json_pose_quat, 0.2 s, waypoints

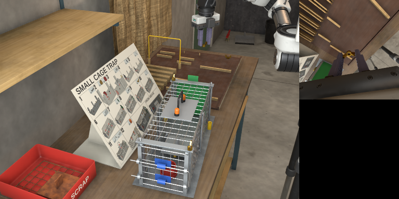R 591 -75 225, 0 0 -100, -64 -77 0, 31. Base. Camera 265 1237 732, 35 -78 -51, -92 -40 -2
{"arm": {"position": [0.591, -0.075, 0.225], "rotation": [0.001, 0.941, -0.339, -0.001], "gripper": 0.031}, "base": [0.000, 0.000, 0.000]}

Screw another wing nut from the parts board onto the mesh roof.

{"arm": {"position": [0.586, -0.025, 0.243], "rotation": [-0.001, 0.961, -0.278, 0.001], "gripper": 0.000}}
